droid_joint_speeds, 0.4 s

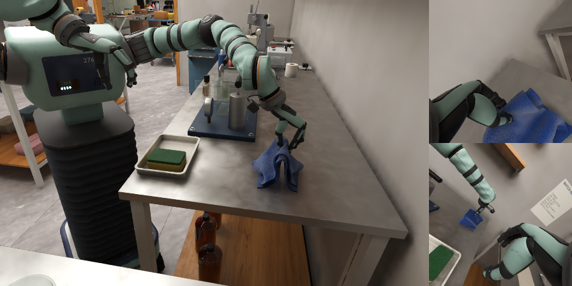R joints 128 59 -87 115 -120 57 -129, 504 15 256, 19 21 -96, 81 53 27, 52, tips 13 7 105, 18 72 105, 4 71 106. L joints 111 54 -112 58 105 -73 96, 714 347 94, 0 0 -100, -73 -68 0, 6, tips 13 -25 106, 19 -42 106, 3 -44 106. Torso joints 184. Camera 1082 -151 427, -71 52 -48, 58 82 3

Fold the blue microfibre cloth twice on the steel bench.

[0.00, 0.00, 0.00, 0.00, 0.00, 0.00, 0.00, 0.35, 0.000, 0.000, 0.000, 0.000, 0.000, 0.000, 0.000, 0.000, 0.000, -0.03, -0.19, 0.21, -0.72, 0.23, -0.17, -0.54, 1.00, 0.000, 0.000, 0.000, 0.000, 0.000, 0.000, 0.000, 0.000, 0.000, 0.000]
